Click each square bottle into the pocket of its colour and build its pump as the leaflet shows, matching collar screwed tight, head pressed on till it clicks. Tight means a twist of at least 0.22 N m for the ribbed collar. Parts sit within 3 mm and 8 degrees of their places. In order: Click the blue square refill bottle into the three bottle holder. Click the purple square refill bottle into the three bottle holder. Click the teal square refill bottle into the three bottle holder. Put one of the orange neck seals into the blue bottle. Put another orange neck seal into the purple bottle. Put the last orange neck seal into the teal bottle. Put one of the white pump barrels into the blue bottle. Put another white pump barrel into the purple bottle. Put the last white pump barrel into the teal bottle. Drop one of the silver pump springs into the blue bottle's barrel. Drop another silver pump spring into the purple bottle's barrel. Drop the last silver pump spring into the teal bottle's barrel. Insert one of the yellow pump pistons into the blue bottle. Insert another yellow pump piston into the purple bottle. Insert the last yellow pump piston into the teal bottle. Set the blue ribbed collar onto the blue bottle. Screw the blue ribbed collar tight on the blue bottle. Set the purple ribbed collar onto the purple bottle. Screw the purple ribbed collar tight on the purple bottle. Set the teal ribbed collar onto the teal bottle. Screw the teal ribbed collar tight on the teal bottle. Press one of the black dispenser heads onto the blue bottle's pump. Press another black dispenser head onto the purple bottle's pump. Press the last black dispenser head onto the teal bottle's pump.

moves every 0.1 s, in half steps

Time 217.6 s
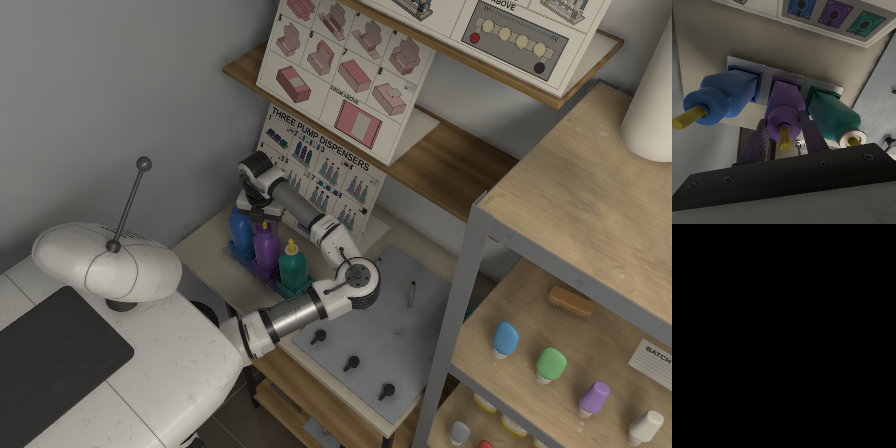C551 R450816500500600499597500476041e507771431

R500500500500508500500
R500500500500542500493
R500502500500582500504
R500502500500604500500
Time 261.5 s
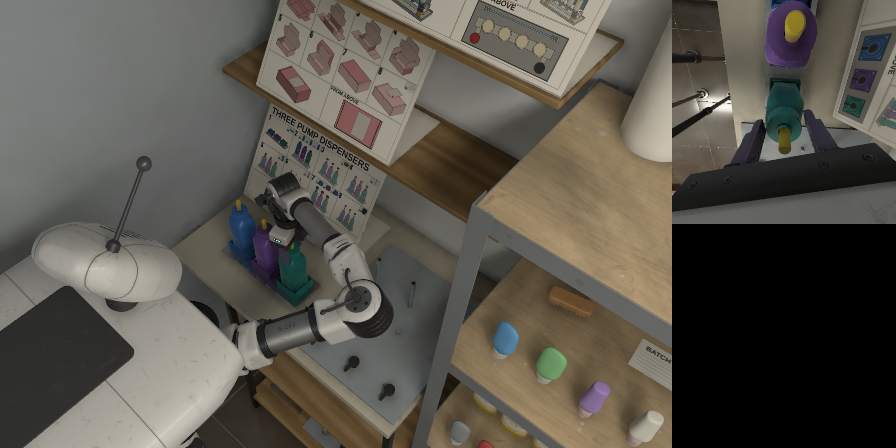C551 R468817484501600499533501595054e510752405

R500498500500398500493e512540505
R502500499500434500500
R500500500
R500500500500496500493
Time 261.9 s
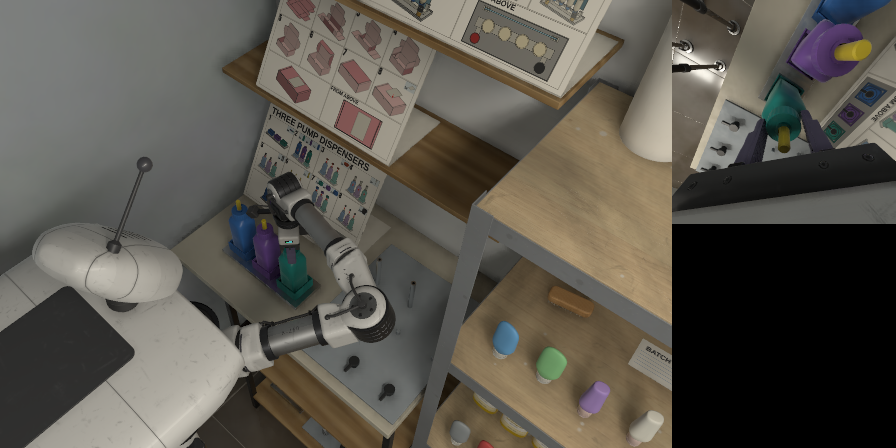C551 R468817484501600499494501600042e511758405

hold
R500500500500500500493
hold
hold
R500500500500508500500
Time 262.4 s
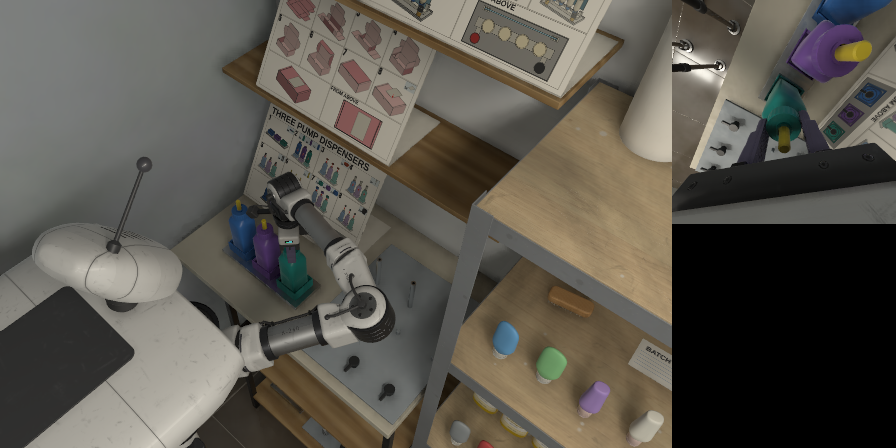C551 R468817484501600499494501600042e511758405

R500500500500546500500
R498500501500588500500
R500500500500610500504
R500500500500604500504e487466497
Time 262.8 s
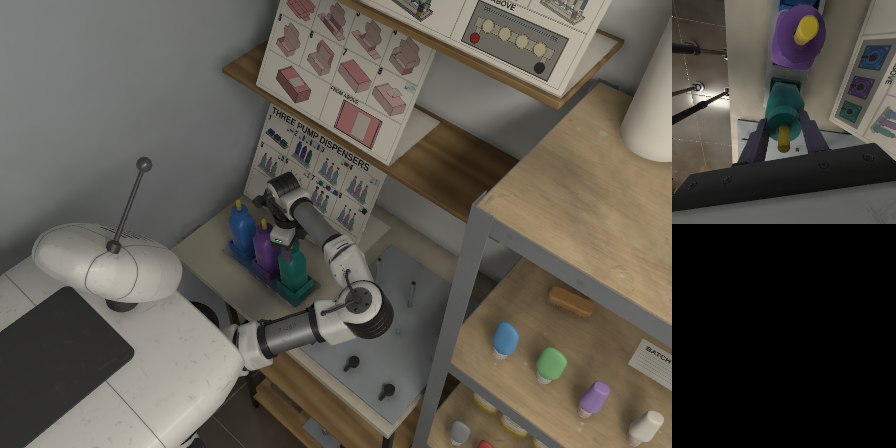C551 R468817484500600499542501591042e509752404

R500500500500568500500
R500500500500530500504
hold
hold
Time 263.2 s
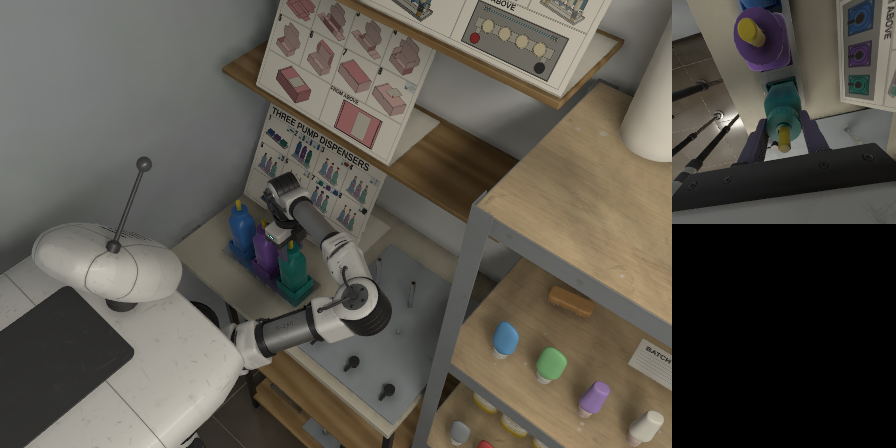C551 R468817484500600499567501574042e509750404

hold
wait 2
R500500500500502500514
R500500500500502500512
hold
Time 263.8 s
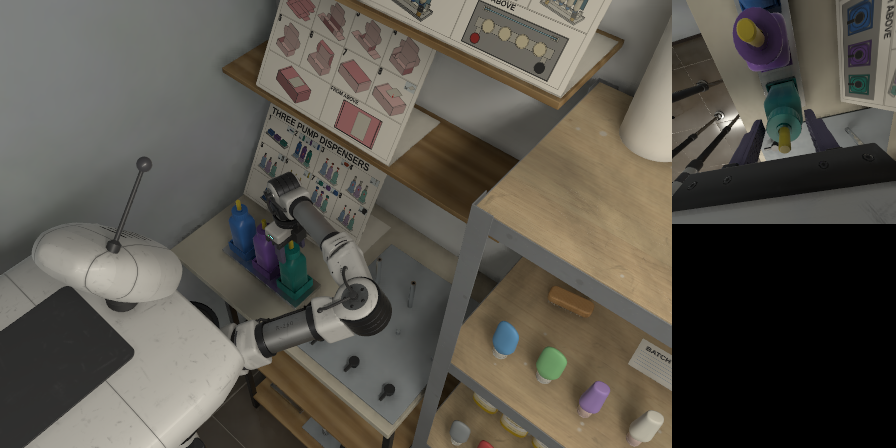C551 R468817484500600499568501574056e509750404

hold
R500500500500476500500
R500500500500432500500
R500500500500400500500
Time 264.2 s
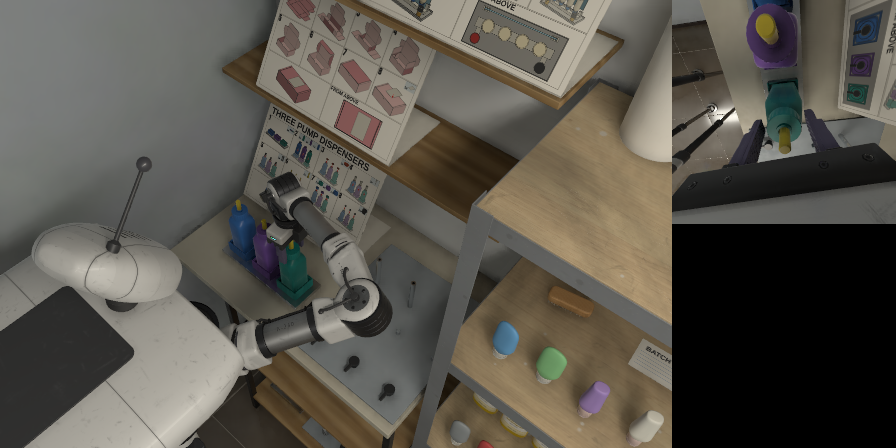C551 R468817484500600499550501587054e509752404

R502502499499388498500
R502502499499388498500e513542507
R500500500500388500500
R500500500500388500500
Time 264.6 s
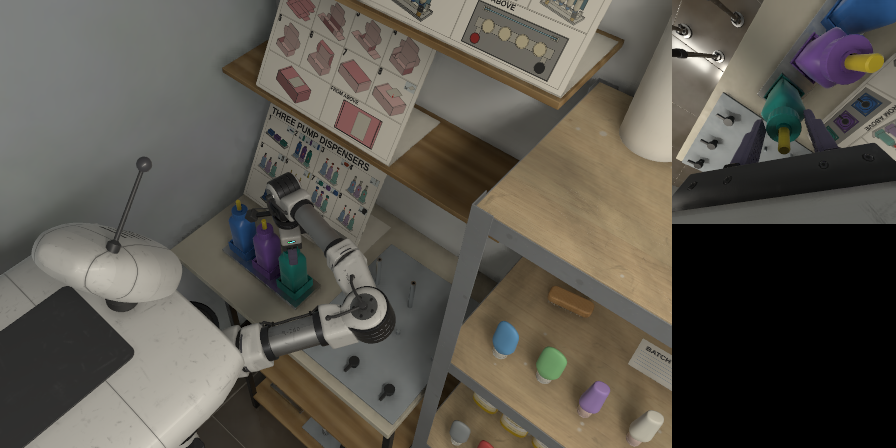C551 R468817484501600499471501596054e512760405

R502500499500388500500
R502500499500388500500
R500500500500388500500
R500500500500412500493e504526504
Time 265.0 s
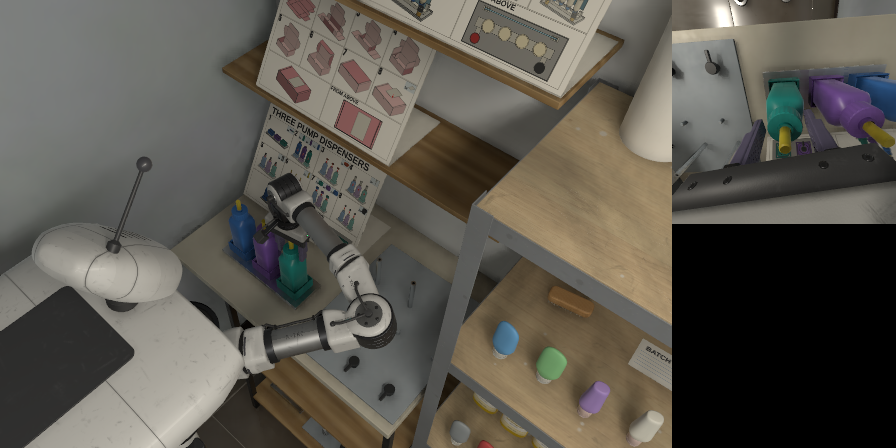C551 R468817484501600500410500544054e513766406

R500500500500456500500
hold
hold
R500500500500500500493
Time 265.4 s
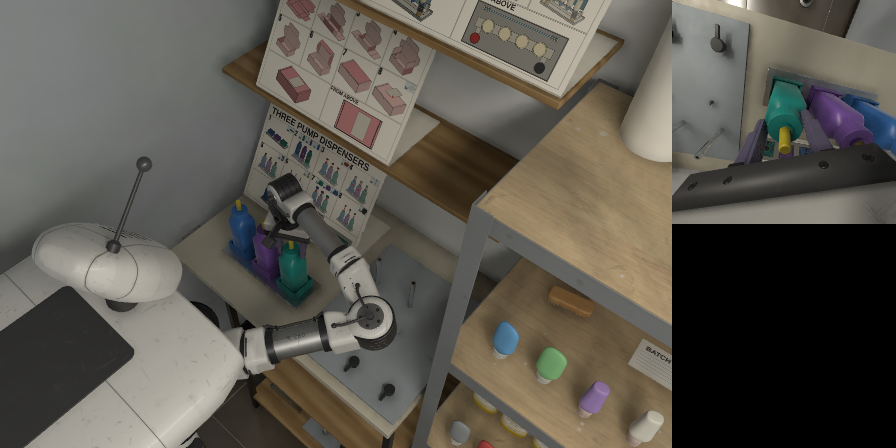C551 R468817484500600500403500526047e514768406

hold
R500500500500500500493
hold
hold
hold
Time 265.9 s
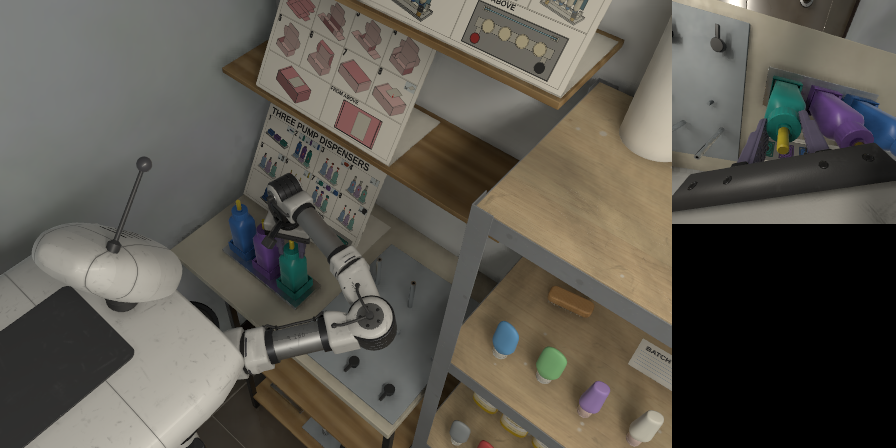C551 R468817484500600500403500526042e514768406

R500500500500524500500
R500500500500568500500
R500500500500602500500e495476498
R500500500499614498504
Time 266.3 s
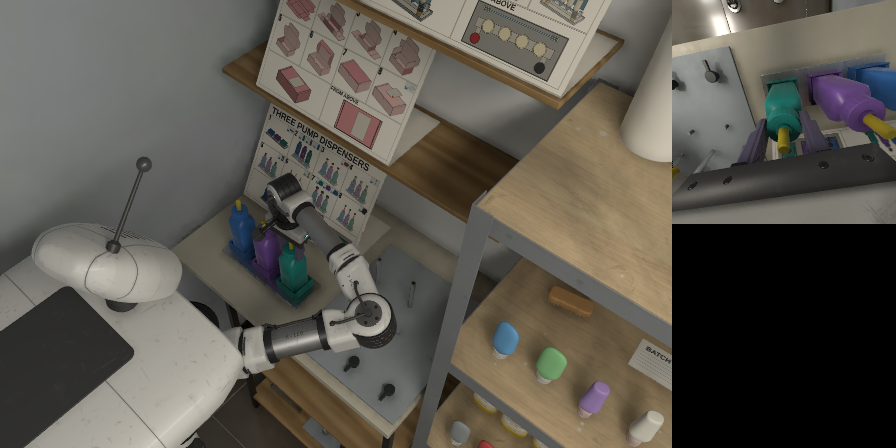C551 R468817484500600500428500570042e513765406

R500500500499616498500
R500502500499616498504
R500502500500616500504e491464496
R500500500500614500500
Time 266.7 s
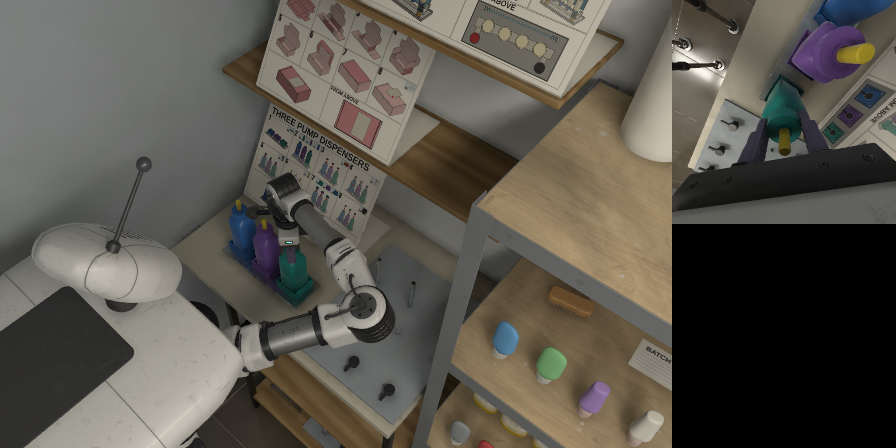C551 R468817484501600500501500600042e511758405

R501500502500614500500
R501500502500618500500e487464497
R500500500500592500500
R500500500500548500500
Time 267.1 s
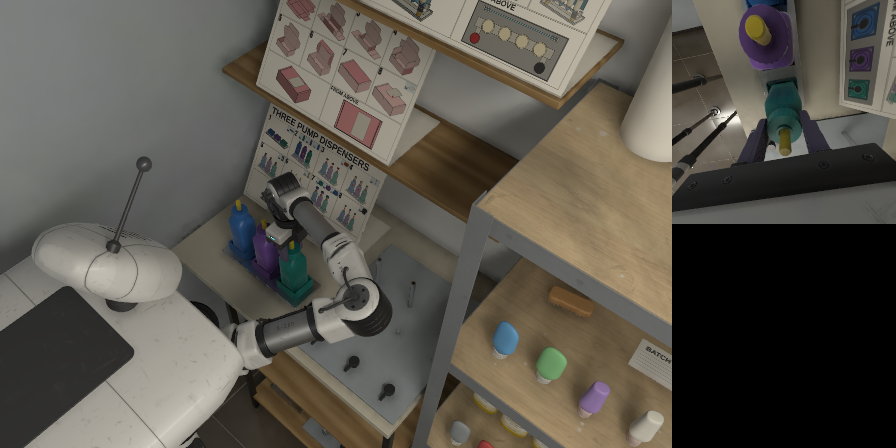C551 R468817484501600499566501576042e509751405

R500500500
hold
hold
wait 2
R500500500501496502500
